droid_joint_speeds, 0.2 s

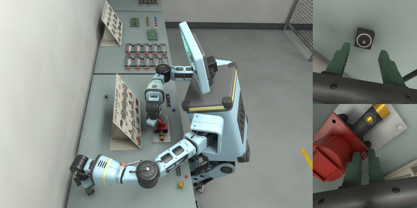R joints 109 -5 -92 95 -90 98 -70, 342 82 69, -7 -16 -98, 15 97 -17, 12. L joints 104 60 -79 57 85 -89 52, 550 573 64, -1 0 -100, -82 57 0, 50. Torso joints 429. Base. Camera 88 1047 1260, 18 -69 -70, -95 -30 4

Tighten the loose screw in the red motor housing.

[0.00, 0.01, 0.01, 0.00, 0.00, 0.00, -2.14, 0.89, 0.00, 0.00, 0.00, 0.00, 0.00, 0.00, 0.00, 0.55, 0.000, 0.000, 0.000, 0.00]
